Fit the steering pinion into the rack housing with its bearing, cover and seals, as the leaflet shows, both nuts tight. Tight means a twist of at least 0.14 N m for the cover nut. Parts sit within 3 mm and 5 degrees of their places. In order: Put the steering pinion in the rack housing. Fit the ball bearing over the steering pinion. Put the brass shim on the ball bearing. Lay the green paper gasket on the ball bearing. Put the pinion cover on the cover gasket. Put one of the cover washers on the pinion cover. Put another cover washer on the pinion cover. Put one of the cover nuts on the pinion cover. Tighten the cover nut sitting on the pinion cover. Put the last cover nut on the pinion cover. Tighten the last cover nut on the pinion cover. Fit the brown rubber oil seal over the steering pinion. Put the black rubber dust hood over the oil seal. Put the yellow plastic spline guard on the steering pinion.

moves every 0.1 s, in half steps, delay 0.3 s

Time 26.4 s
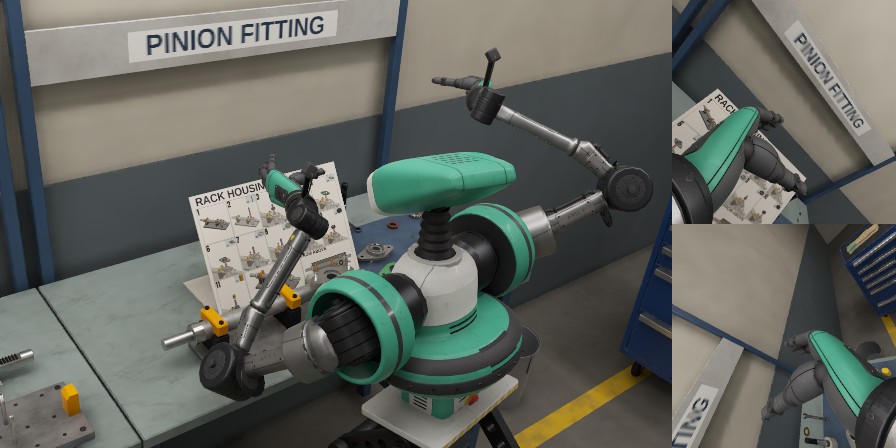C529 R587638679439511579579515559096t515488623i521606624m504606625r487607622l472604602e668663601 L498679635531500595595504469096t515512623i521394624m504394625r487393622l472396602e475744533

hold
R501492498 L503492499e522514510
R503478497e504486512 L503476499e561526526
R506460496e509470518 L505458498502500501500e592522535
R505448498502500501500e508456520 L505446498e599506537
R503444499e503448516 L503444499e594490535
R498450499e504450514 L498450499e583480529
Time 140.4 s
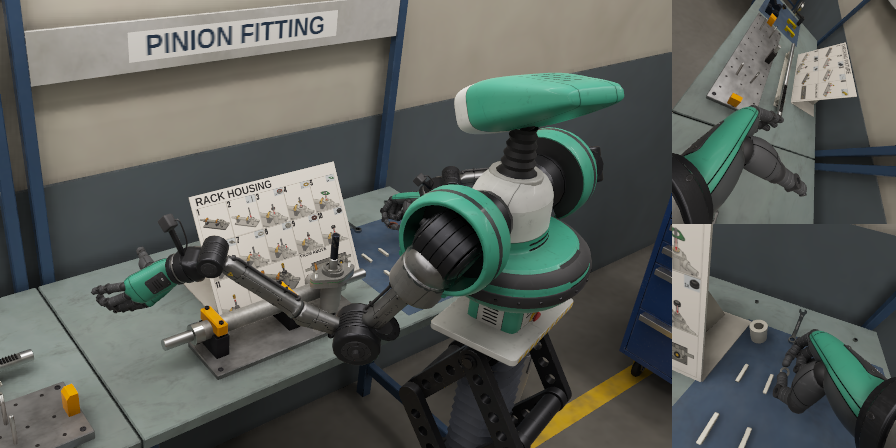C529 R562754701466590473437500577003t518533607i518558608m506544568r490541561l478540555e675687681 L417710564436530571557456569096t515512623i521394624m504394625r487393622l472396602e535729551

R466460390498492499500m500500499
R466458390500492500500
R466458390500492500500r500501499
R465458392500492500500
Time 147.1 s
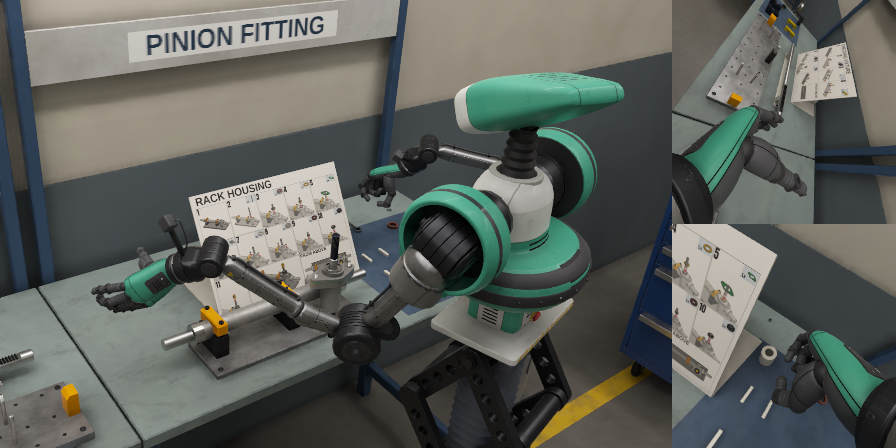C529 R550738705482596480425500567013t517527607i518567608m506543574r490540566l479539560e661698683 L417710564436530571557456569096t515512623i521394624m504394625r487393622l472396602e535729551

R532544604510502493500
R534546605510500493500
R534546605508500493500
R532546604510502493500
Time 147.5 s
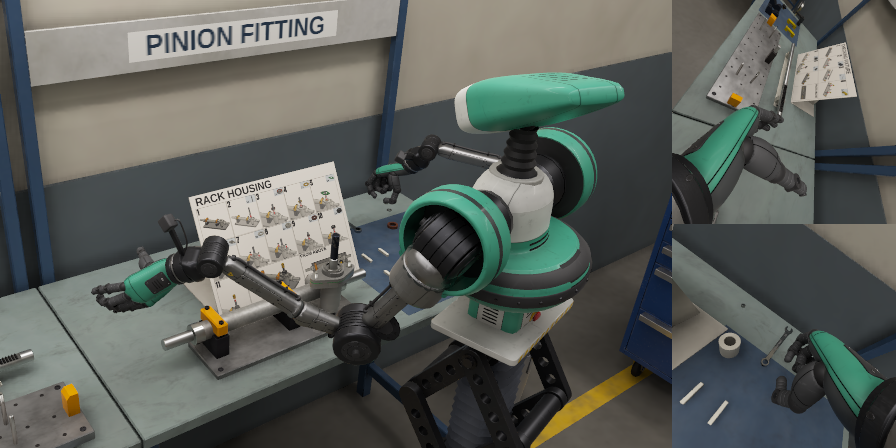C529 R557746727487598486426500567013t517527607i518567608m506543574r490540566l479539560e659698684 L417710564436530571557456569096t515512623i521394624m504394625r487393622l472396602e535729551

R532546604510502493500
R531548602510502493500
R525556581507502494500
R516562558506500496500
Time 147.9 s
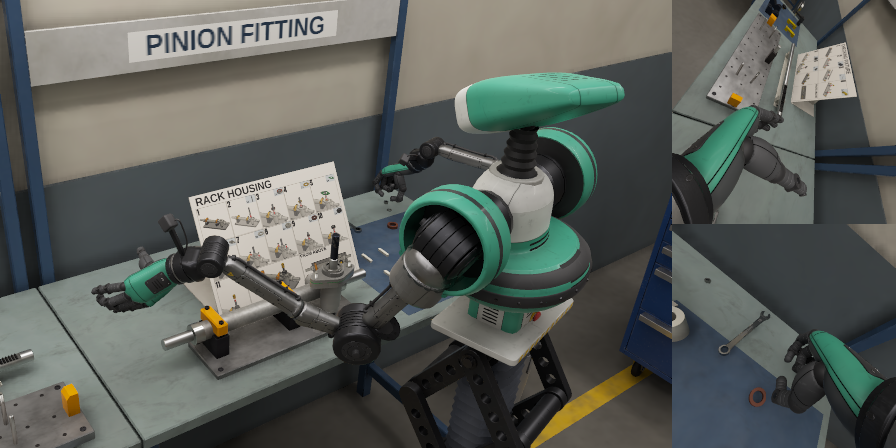C529 R565755749492599491426501567013t517527607i518567608m506543574r490540566l479539560e652701685 L417710564436530571557456569096t515512623i521394624m504394625r487393622l472396602e535729551

R507544527505500498500
R502516510
R500500500
hold
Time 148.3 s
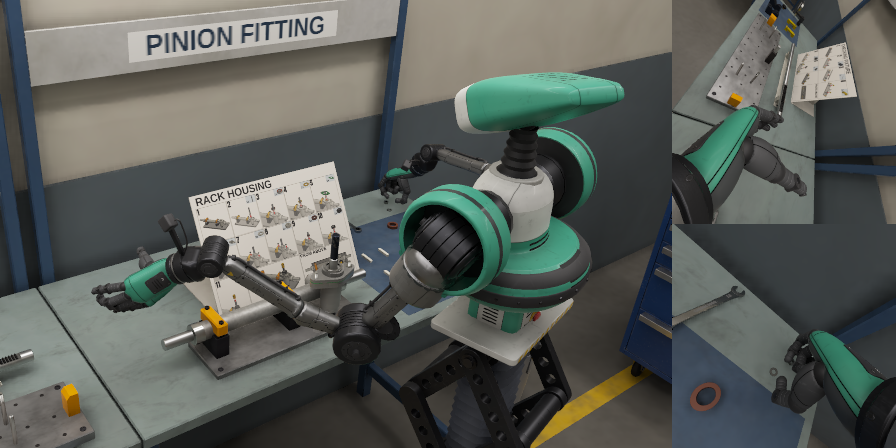C529 R570765764496600494427501568013t517527607i518567608m506543574r490540566l479539560e638702686 L417710564436530571557456569096t515512623i521394624m504394625r487393622l472396602e535729551

hold
hold
hold
hold
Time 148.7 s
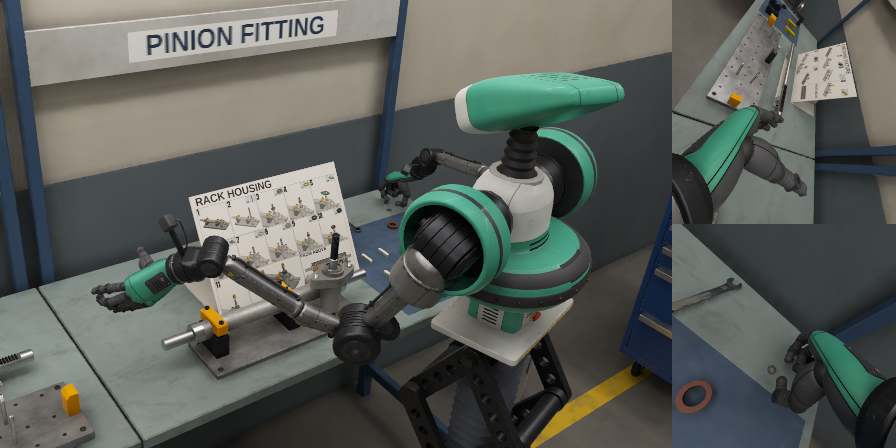C529 R571769767496600496427500568013t517527607i518567608m506543574r490540566l479539560e637703685 L417710564436530571557456569096t515512623i521394624m504394625r487393622l472396602e535729551

hold
R493510492
R485522484
R487528485
R493524492
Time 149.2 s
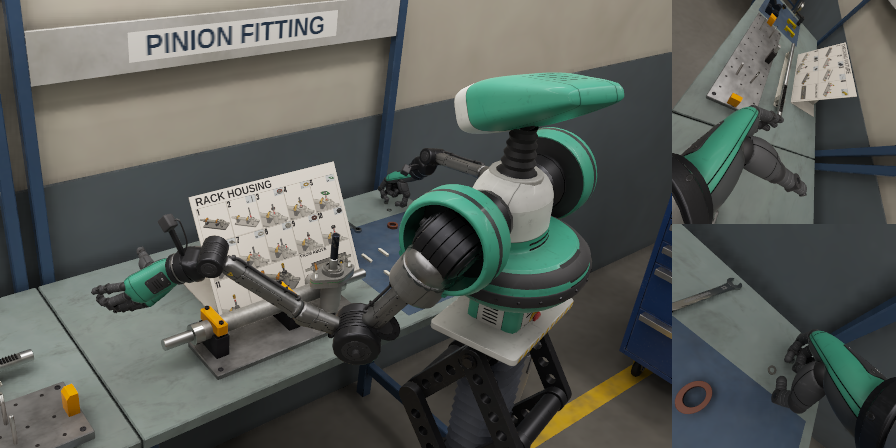C529 R571769767496600496427500568013t517527607i518567608m506543574r490540566l479539560e637703685 L417710564436530571557456569096t515512623i521394624m504394625r487393622l472396602e535729551

R499514497
hold
hold
hold
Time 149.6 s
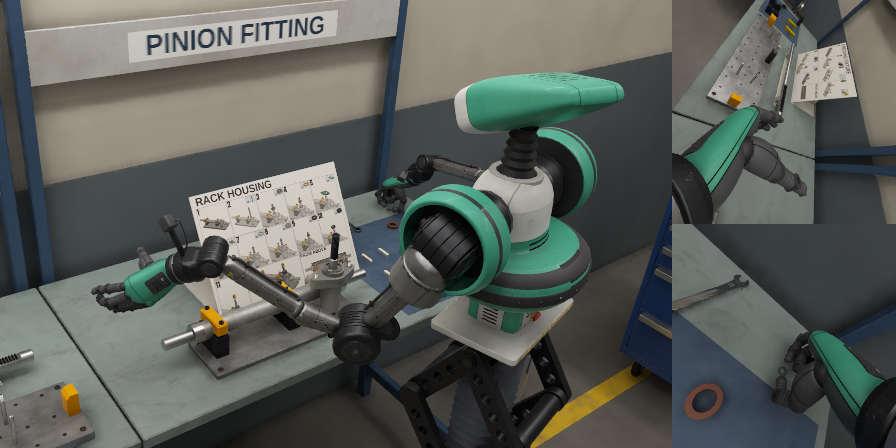C529 R569773765496600496427500568013t517527607i518567608m506543574r490540566l479539560e635704684 L417710564436530571557456569096t515512623i521394624m504394625r487393622l472396602e535729551

Rt501503500i500497500
Rt501505500i500495500
hold
Ri500495500
Ri501495500
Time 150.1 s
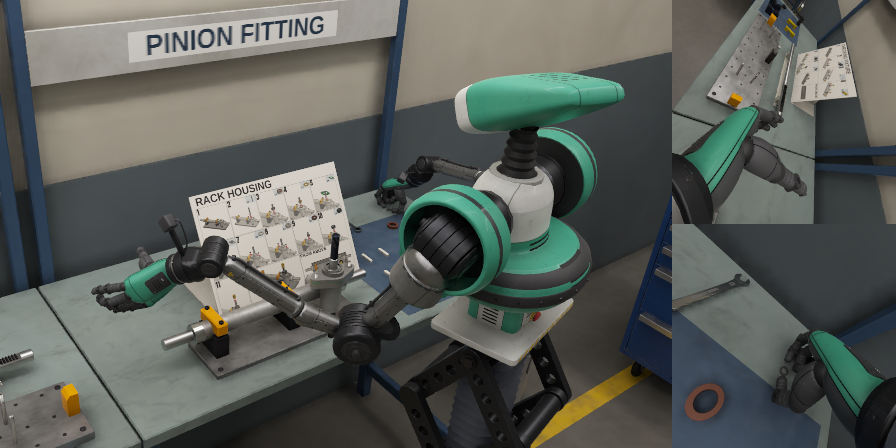C529 R569774764496600496427500568012t517528606i518567608m506543574r490540566l479539560e635705684 L417710564436530571557456569096t515512623i521394624m504394625r487393622l472396602e535729551

Rt500501500
Rt500502500i501495500
Rt500503500i500496500
Rt500500499i500499499
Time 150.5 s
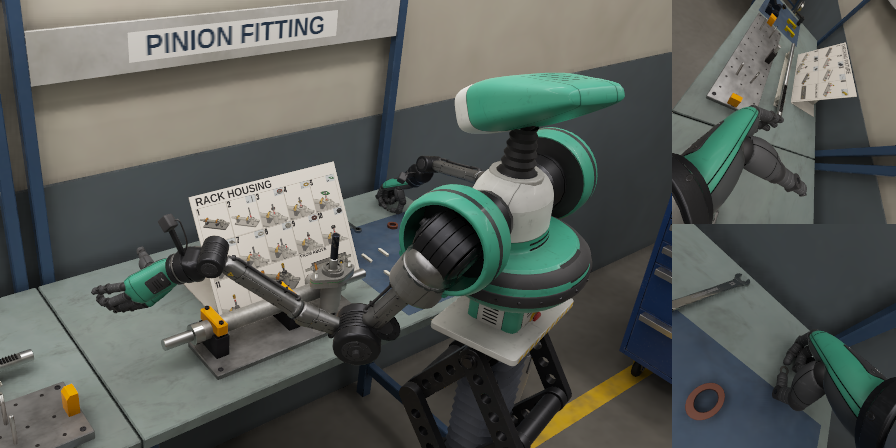C529 R569774764496600496427500568005t518532606i518561608m506543574r490540566l479539560e635705684 L417710564436530571557456569096t515512623i521394624m504394625r487393622l472396602e535729551

Rt500502498i500498498m500500497r500500497l500500498
Rl501500497
Rt500504499i500496499m500500497r500500497
Rt500503499m500500497r500500497l501501497
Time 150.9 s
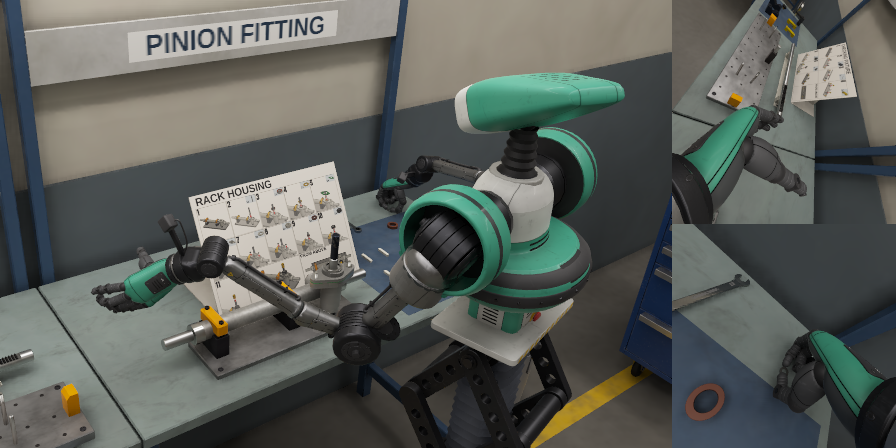C529 R568774764496600496427500568003t518533607i518558608m507543574r490540566l479539560e635705684 L417710564436530571557456569096t515512623i521394624m504394625r487393622l472396602e535729551

hold
Rm500500497r500501497l500500498
Rm500500497l500501498
R500500500
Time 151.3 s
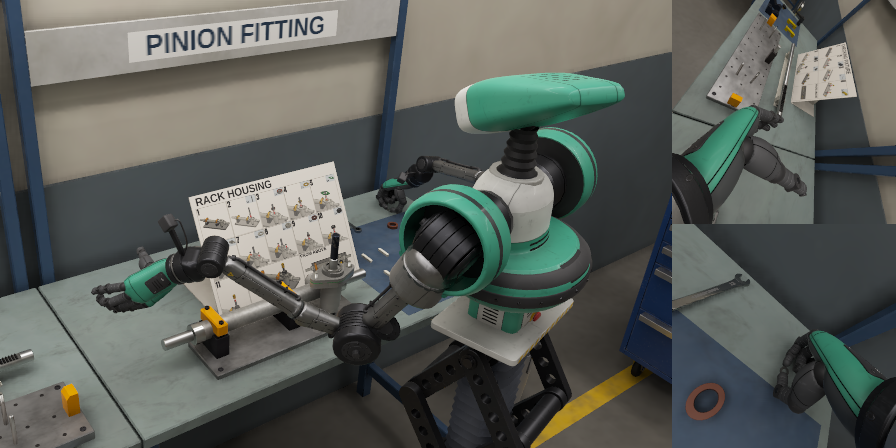C529 R569774764496600496427500568003t518533606i518559608m507544570r490540563l479539557e635705684 L417710564436530571557456569096t515512623i521394624m504394625r487393622l472396602e535729551

R500494500
R500486500
R500480500
R501468498
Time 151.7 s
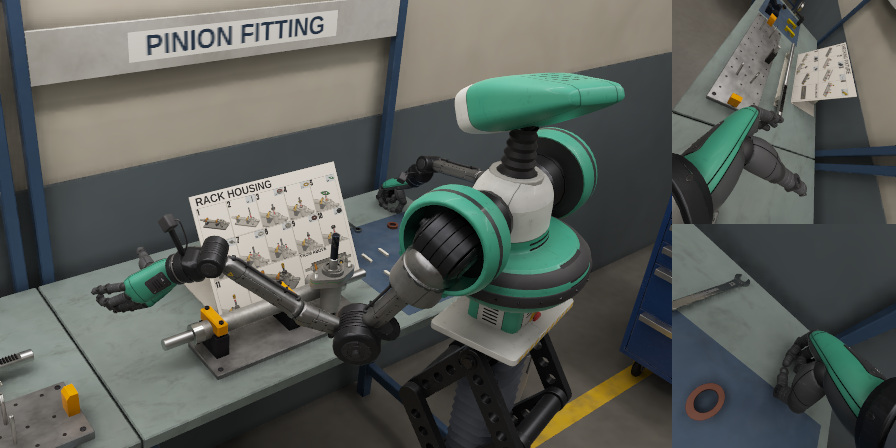C529 R569774764496600496427500568003t518533607i518559608m507544567r490541560l479540554e635705684 L417710564436530571557456569096t515512623i521394624m504394625r487393622l472396602e535729551

R499450493
R495432472500498500500e553480509
R488426440503496499500
R484430409503494497500
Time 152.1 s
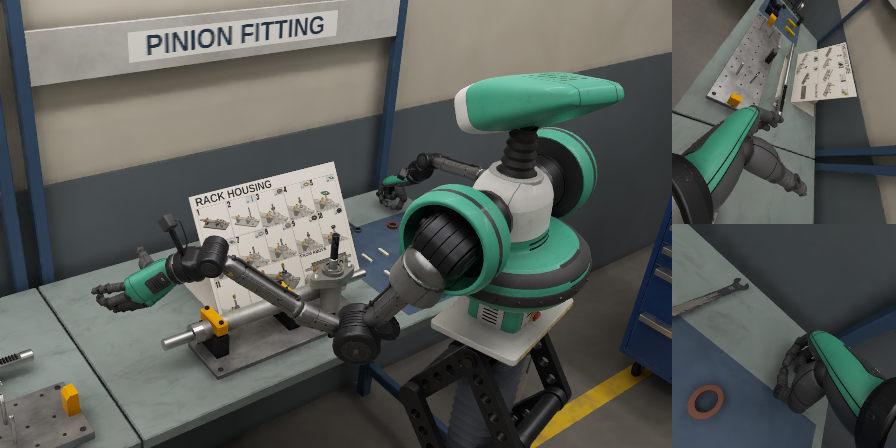C529 R569770764496600496427500568003t518533607i518558608m507544566r490541560l479541554e637704685 L417710564436530571557456569096t515512623i521394624m504394625r487393622l472396602e535729551

R481436395503492497500
R480436394503492497500
R477438395502492496500
R477440395502492496500
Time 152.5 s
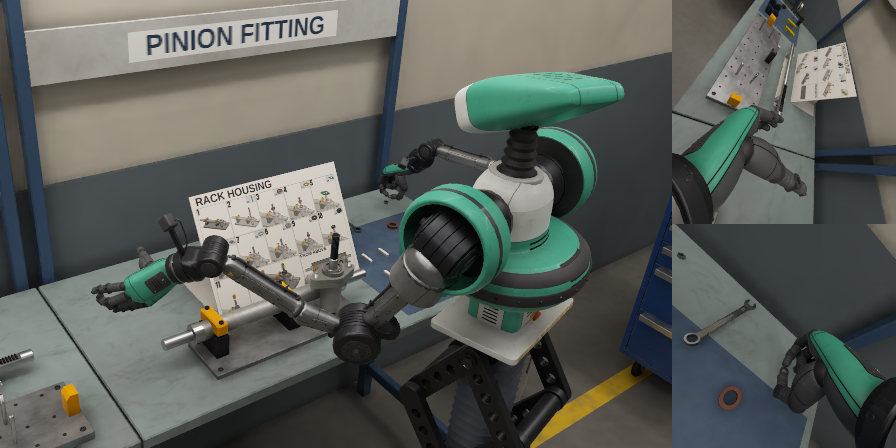C529 R566756754497600499425499566003t518533607i518558608m507544566r490541560l479541554e650700685 L417710564436530571557456569096t515512623i521394624m504394625r487393622l472396602e535729551

R478440393502492496500
R478442393503494497500
R475442394504494495500
R471446393504492495500
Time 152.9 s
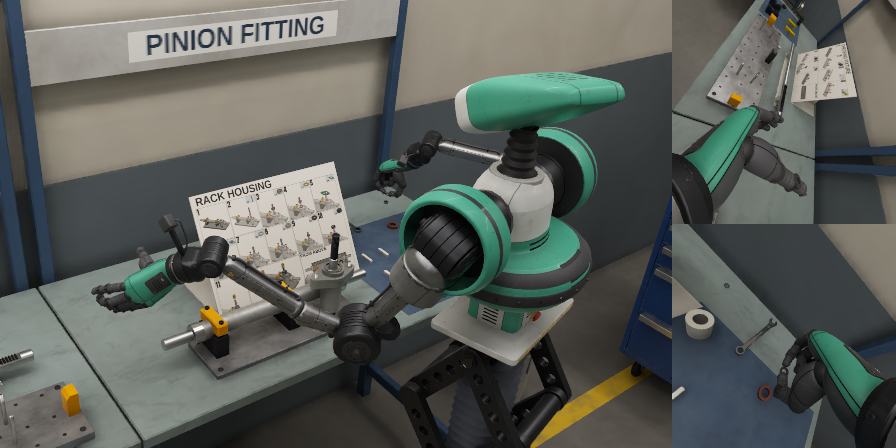C529 R562744733499600502422499562003t518533607i518558608m507544566r490541560l479541554e660695685 L417710564436530571557456569096t515512623i521394624m504394625r487393622l472396602e535729551

R468450391502492496500
R465456392502494496500
R463456391503494497500
R462458391503492497500
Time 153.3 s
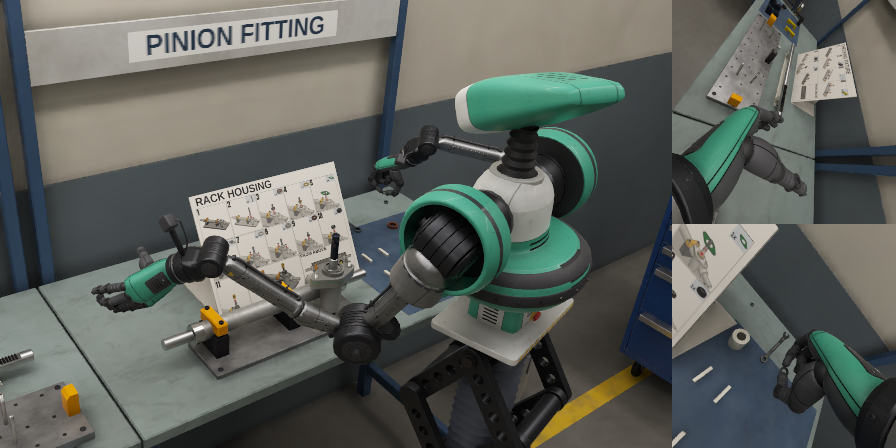C529 R557733712502600505419498559003t518533607i518558608m507544566r490541560l479541554e660694685 L417710564436530571557456569096t515512623i521394624m504394625r487393622l472396602e535729551

R460462390503492497500
R457466391503494497500
R455468390503494497500e397520491
R453470391503494497500
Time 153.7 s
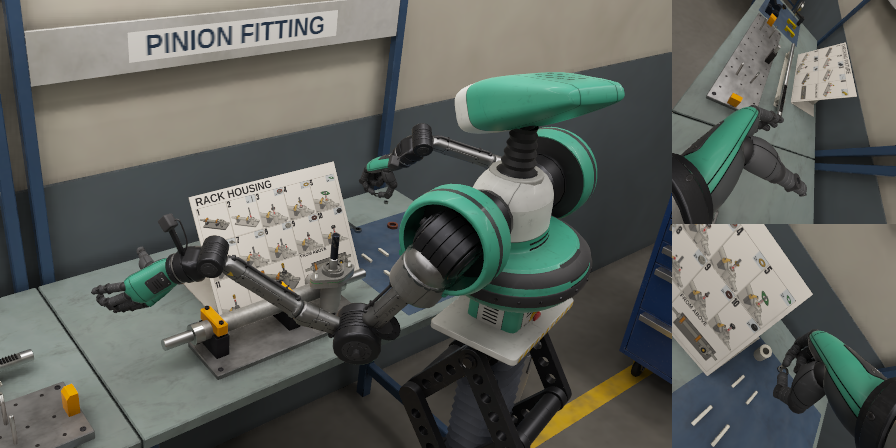C529 R550725693503600507417498556003t518533607i518558608m507544566r490541560l479541554e650700686 L417710564436530571557456569096t515512623i521394624m504394625r487393622l472396602e535729551

R453472391503494497500
R453474391502494496500
R453476391502494496500
R451478390503494497500
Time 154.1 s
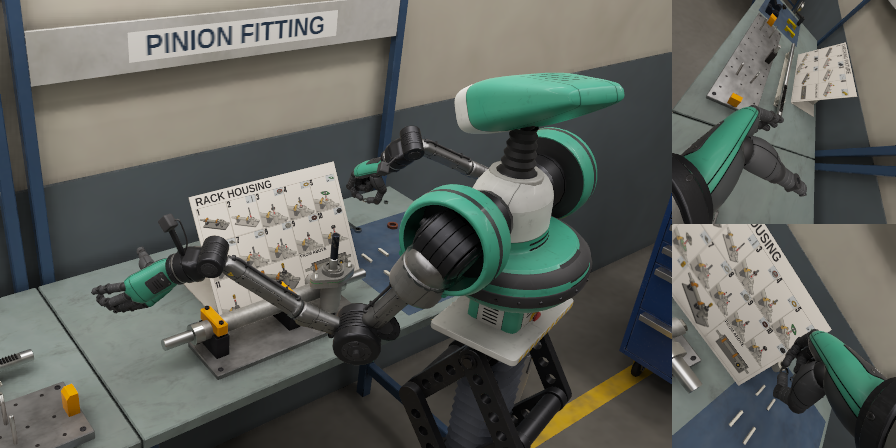C529 R540718668505599511414498551003t518533607i518558608m507544566r490541560l479541554e630704684 L417710564436530571557456569096t515512623i521394624m504394625r487393622l472396602e535729551

R451478390503494497500
R451480390503494497500e399470446
R451480390503494497500e406446455
R450480392503494499500e410434455
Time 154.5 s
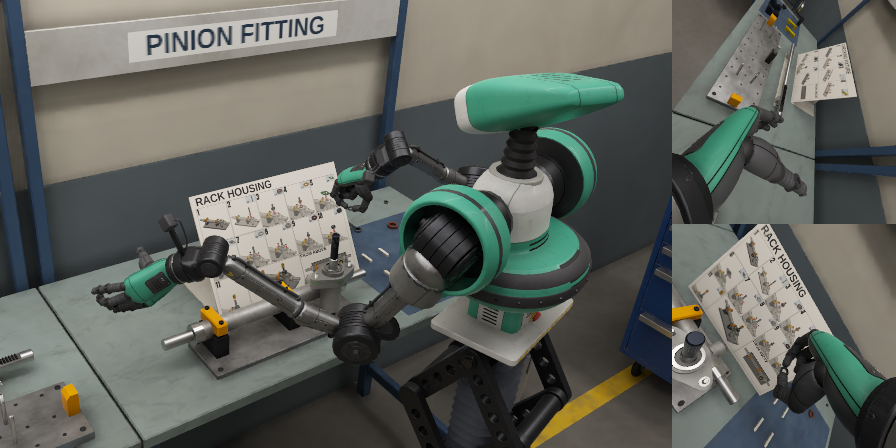C529 R531713649506599512413500548003t518533607i518558608m507544566r490541560l479541554e607705676 L417710564436530571557456569096t515512623i521394624m504394625r487393622l472396602e535729551

R450482392503494499500e416430447
R457506406503494499500e436436456
R471546432e465448480
R487586466500498500500e489466504
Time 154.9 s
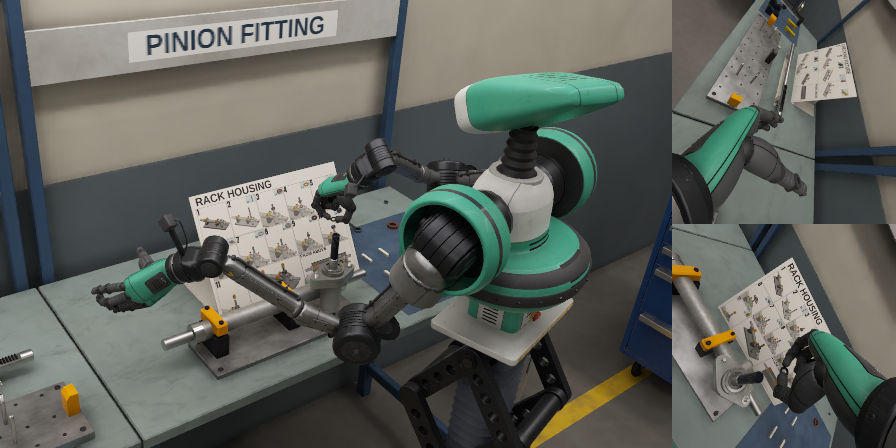C529 R519709625508598516410500545003t518533607i518558608m507544566r490541560l479541554e587696666 L416710564436530571557456569096t515512623i521394624m504394625r487393622l472396602e535729551

R498602495e506490516
R504594511e516512518
R507574514e519524515
R507548510
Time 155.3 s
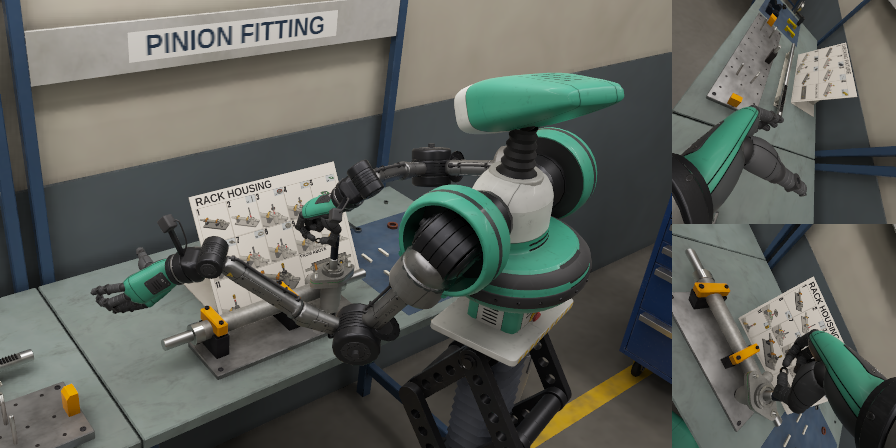C529 R513714611509598519409500542003t518533607i518558608m507544566r490541560l479541554e578685661 L416710564436530571557456569096t515512623i521394624m504394625r487393622l472396602e535729551

hold
R502506501
hold
hold
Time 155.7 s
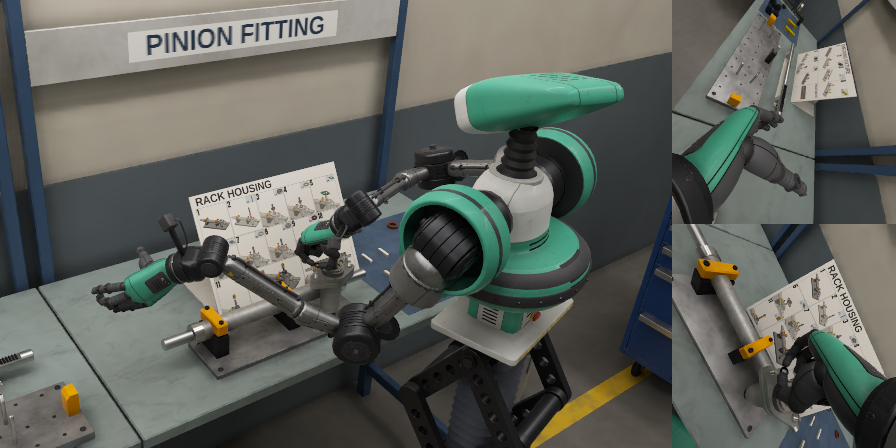C529 R513732612508598518409500542003t518533607i518558608m507544566r490541560l479541554e581688663 L417710564436530571557456569096t515512623i521394624m504394625r487393622l472396602e535729551

hold
hold
R500498500
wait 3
R498504499496500500500
R496508498492500499500
R496510498492500499500
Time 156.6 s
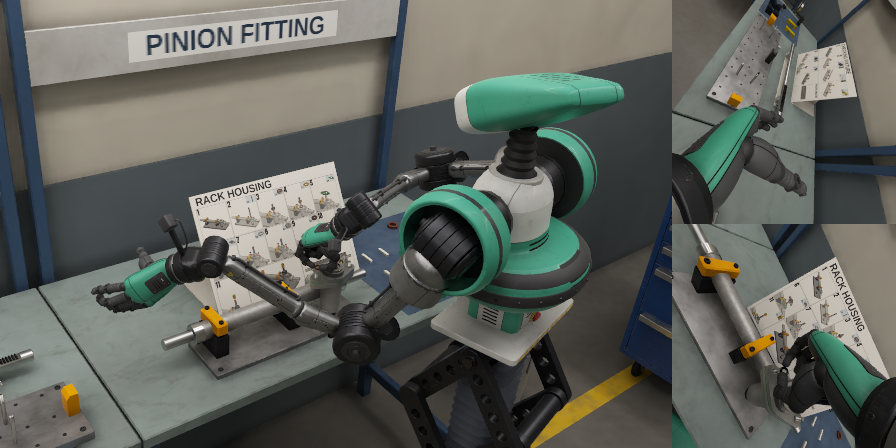C529 R513732612508598518409500542003t518533607i518558608m507544566r490541560l479541554e581689664 L417710564436530571557456569096t515512623i521394624m504394625r487393622l472396602e535729551

R498508499
R500510500
R500510500
R500510500
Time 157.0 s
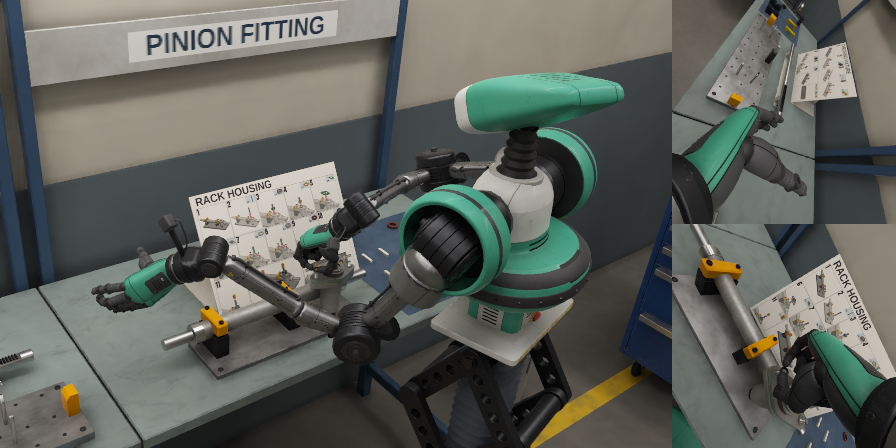C529 R513734612509599514409502542003t518533607i518558608m507544566r490541560l479541554e582690664 L417710564436530571557456569096t515512623i521394624m504394625r487393622l472396602e535729551

R500510500
hold
hold
hold
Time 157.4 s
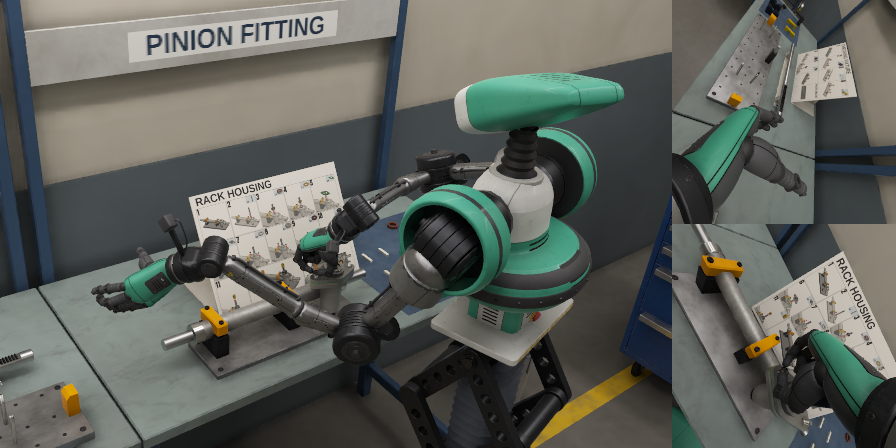C529 R513736612509599514409502542003t518533607i518558608m507544566r490541560l479541554e582691664 L417710564436530571557456569096t515512623i521394624m504394625r487393622l472396602e535729551

Rt500501500i501498499
Rt501500500i500499500
Rt500499500i500501500
Rt500498500i499502500
Rt500497500i500503500
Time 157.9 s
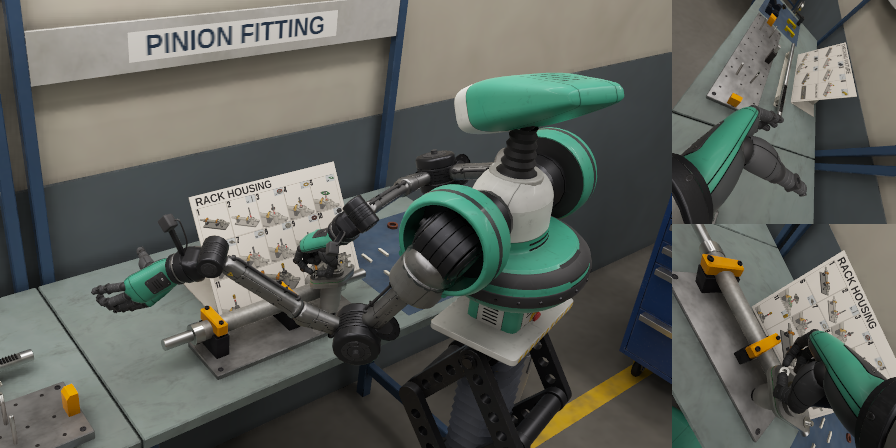C529 R513737612509599514409502542003t517533607i518558608m507544566r490541560l479541554e582691664 L417710564436530571557456569096t515512623i521394624m504394625r487393622l472396602e535729551

Rt500496500i500506500m500500503r500500502l500500502
Rt500498500m500500505r500499504l500499504
Rm500500506r500499504
Rm500500505r500500504l500498503
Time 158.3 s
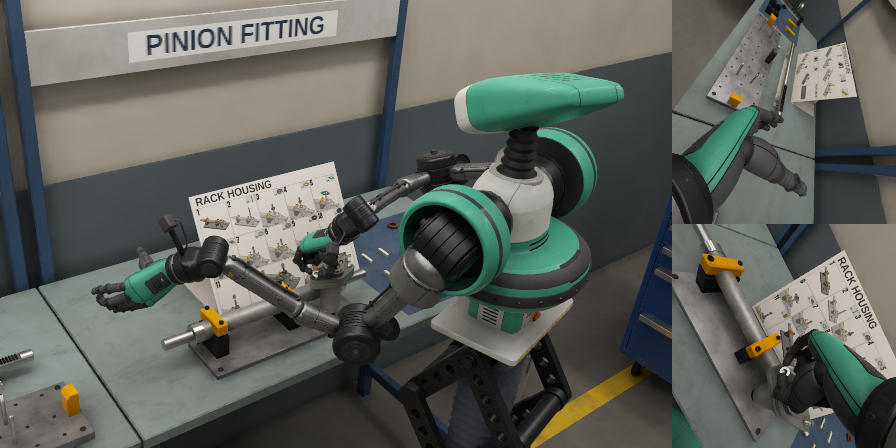C529 R513737612509599514409502542005t518532607i518560608m507544566r490541560l479541554e582691664 L417710564436530571557456569096t515512623i521394624m504394625r487393622l472396602e535729551

Rr500500502l500500502
Rr500500502l500500502
hold
hold
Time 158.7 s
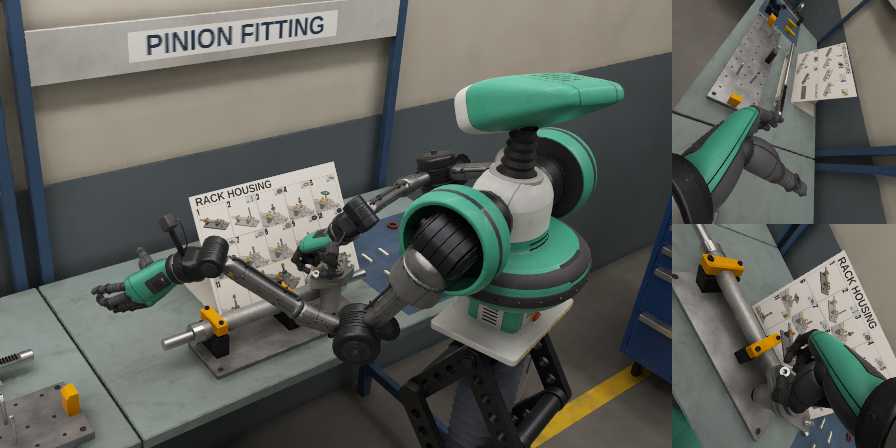C529 R513737612509599514409502542010t518529607i518565608m507543572r491540564l479539558e582691664 L417710564436530571557456569096t515512623i521394624m504394625r487393622l472396602e535729551

R500492500
R499484502501502498500
R496480509505508498500
R490484517510512498500
R488494521512514499500
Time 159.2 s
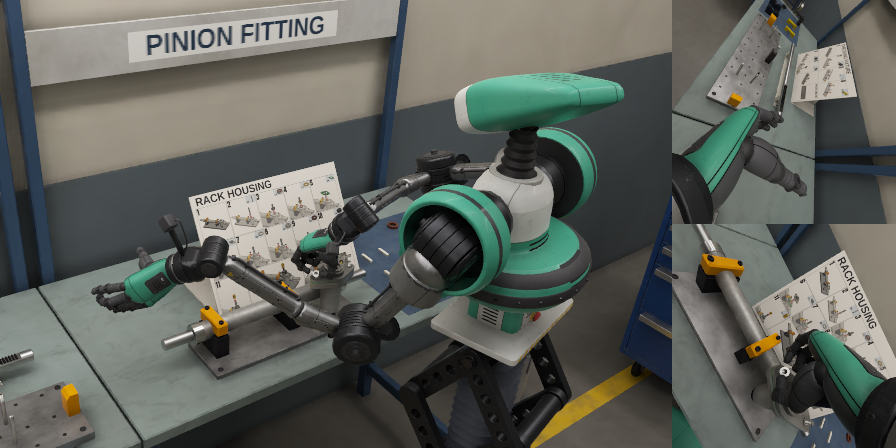C529 R513736612509599514409502542010t518529607i518565608m507543574r491540566l478539560e582691664 L417710564436530571557456569096t515512623i521394624m504394625r487393622l472396602e535729551

R489500519512514499500
R495506511
R498508505
R500508500
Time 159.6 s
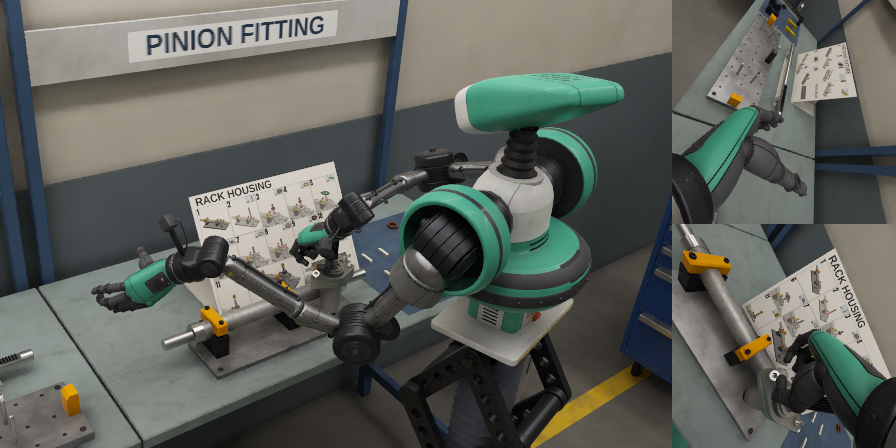C529 R512733614511598517412501547010t518529607i518565608m507543574r491540566l478539560e580689662 L417710564436530571557456569096t515512623i521394624m504394625r487393622l472396602e535729551

R500506500
R500504500
hold
hold
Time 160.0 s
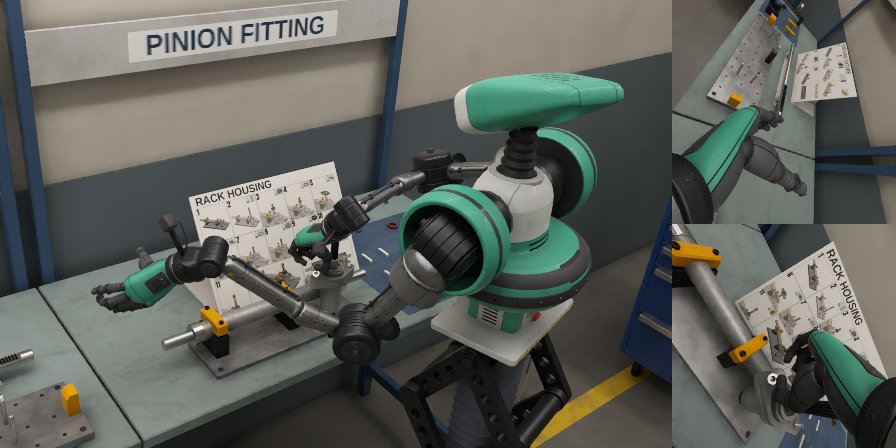C529 R511735617512597521414500551010t518529607i518565608m507543574r491540566l478539560e579689661 L417710564436530571557456569096t515512623i521394624m504394625r487393622l472396602e535729551

hold
hold
R501490498
R501482498
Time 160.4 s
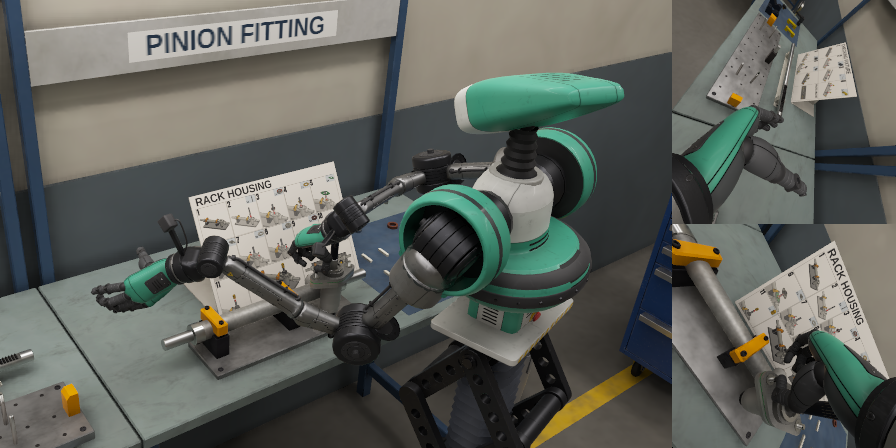C529 R510735617512597521414500551010t518529607i518565608m507543574r491540566l478539560e579689661 L416710564436530571557456569096t515512623i521394624m504394625r487393622l472396602e535729551

R500484500
hold
hold
hold
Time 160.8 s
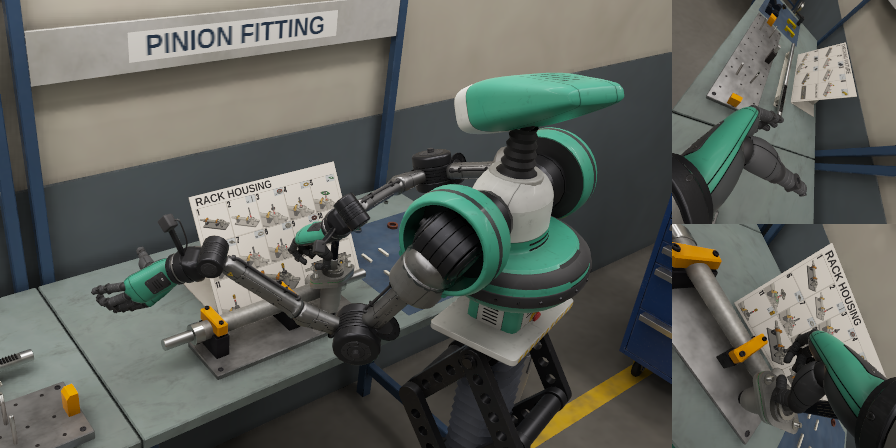C529 R511733616512597521414500551010t518529607i518565608m507543574r491540566l478539560e579689661 L417710564436530571557456569096t515512623i521394624m504394625r487393622l472396602e535729551

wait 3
R497468492e491480496
R493434486e482462492
R493402486e477430496
R502394496e483402508
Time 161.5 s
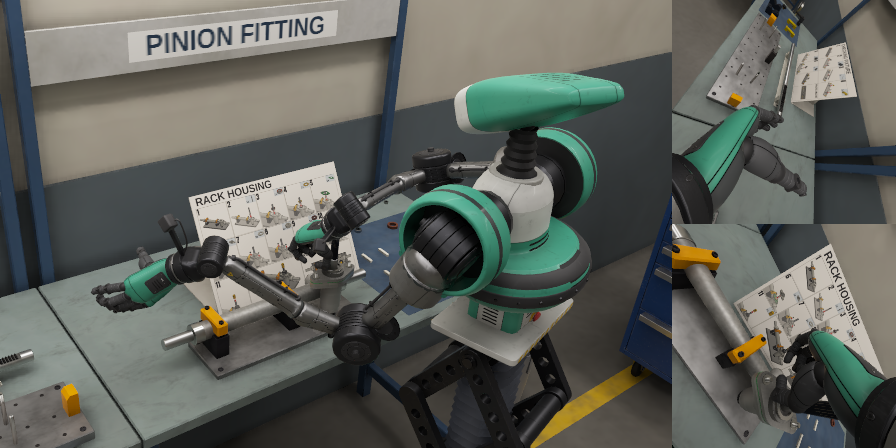C529 R511733617512597521414500551010t518529607i518565608m507543574r491540566l478539560e579689661 L417710564436530571557456569096t515512623i521394624m504394625r487393622l472396602e535729551

R524404520e505390533
R551432547e534398557
R574470570e561422578
R585496580498498499500e579454584
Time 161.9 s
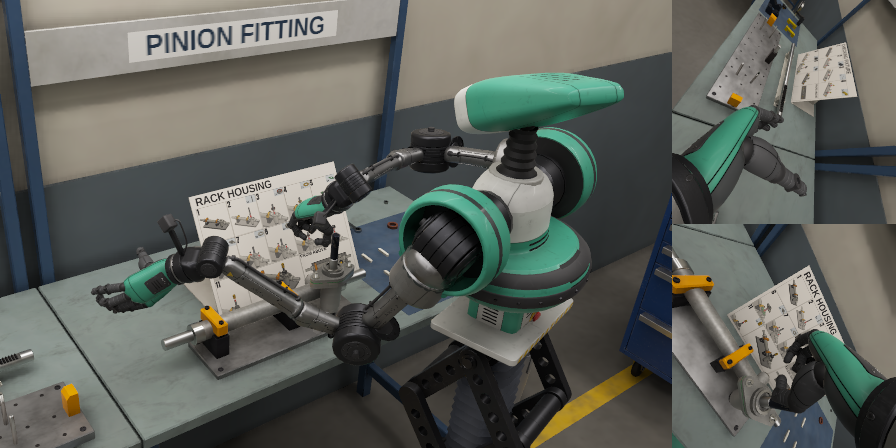C529 R510713615512597521414499551010t518529607i518565608m507543574r491540566l478539560e576676661 L416710564436530571557456569096t515512623i521394624m504394625r487393622l472396602e535729551

R590514582e589490584
R590516582e598506579
R585518580e602508570
R575514571
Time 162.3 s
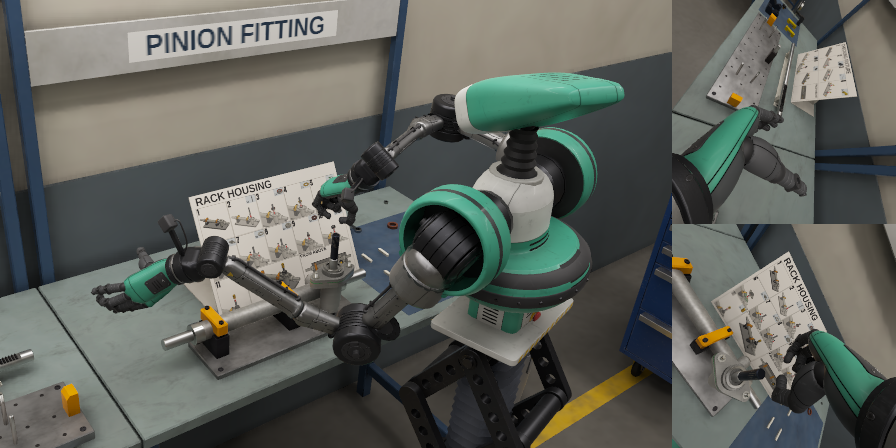C529 R522708626511597521414499551010t518529607i518565608m507543574r491540566l478539560e586660675 L417710564436530571557456569096t515512623i521394624m504394625r487393622l472396602e535729551

R550510545
hold
R502502501501498498500
hold
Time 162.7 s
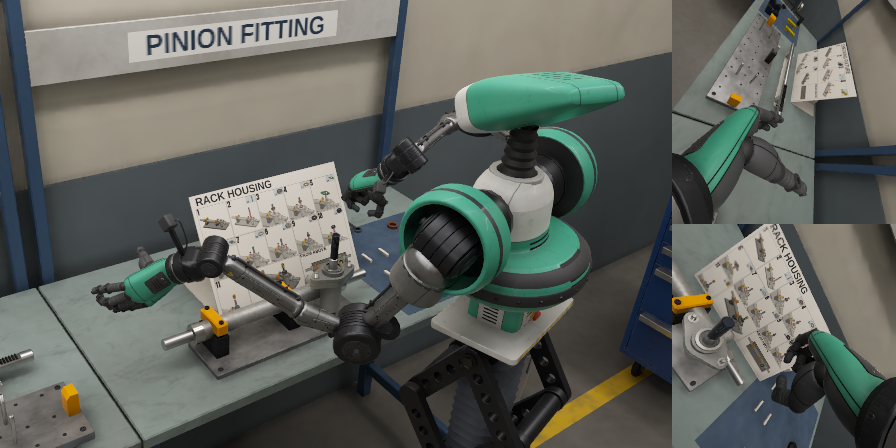C529 R541711643511597520414499551010t518529607i518565608m507543574r491540566l478539560e606661688 L417710564436530571557456569096t515512623i521394624m504394625r487393622l472396602e535729551

R498500499500500500500
R501504503e499524502 L502504501e500504511
R501518503e497574503 L502518501e499514530
R501538503e493618501 L500538500e499528546
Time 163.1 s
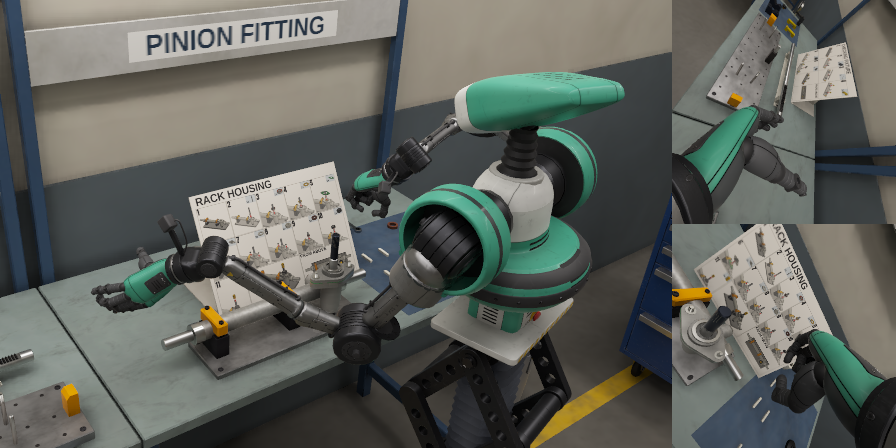C529 R542711643512597520413500550010t518529607i518565608m507543574r491540566l478539560e610661690 L416710564436530571557456569096t515512623i521394624m504394625r487393622l472396602e535729551

R499552502e491638496 L497552501e500538548
R497554501e491636491 L497554501e499540546
R498546499500500500500e489628486 L500546500e497536540
R501532498e485612484 L503530499e492532538
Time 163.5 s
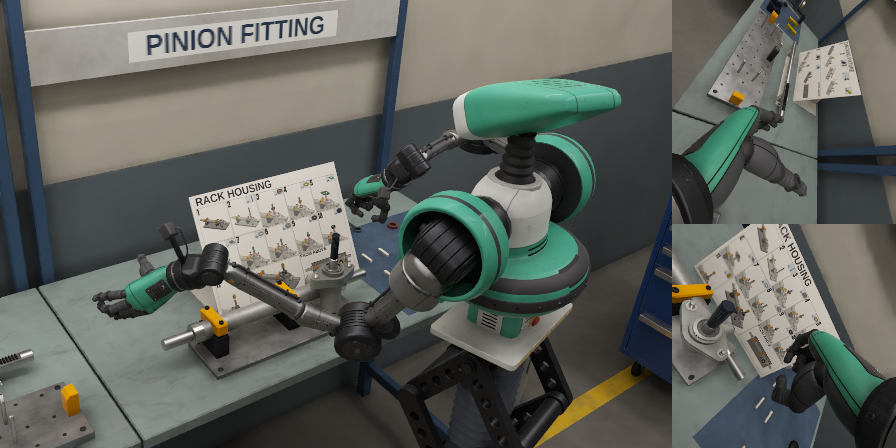C529 R542717644512597520413500550010t518529607i518565608m507543574r491540566l478539560e609674690 L417716564437530571557456569096t515512623i521394624m504394625r487393622l472396602e536731556

Re490570489 L503510499e492514532
R503502499 Le495500520
L500492500
hold
